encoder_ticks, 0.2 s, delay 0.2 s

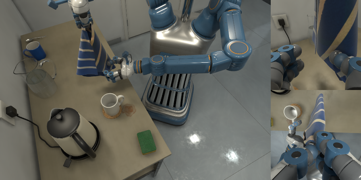R joints -34 43 -83 58 28 98 103, 502 -316 1217, 0 0 -100, -72 -69 0, 0, tips 0 -3 115, 21 5 118, -20 7 119. L joints 18 87 62 95 -14 -3 10, 515 -250 998, 26 -95 -14, -96 -27 0, 44, tips 0 34 116, 15 -32 118, -15 -32 118. Torso joints 166. Camera 951 52 1584, -51 -22 -83, -33 94 -4
1666,2538,1100,2706,2368,3165,3219,0,0,-3,115,21,5,118,-20,7,119,2257,3034,2756,3132,1891,2015,2165,44,0,34,116,15,-32,118,-15,-32,118,166

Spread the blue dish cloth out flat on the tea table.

1666,2538,1099,2706,2368,3165,3219,0,0,2,112,15,2,117,-15,2,117,2257,3034,2756,3133,1891,2015,2165,44,0,34,116,15,-32,118,-15,-32,118,166
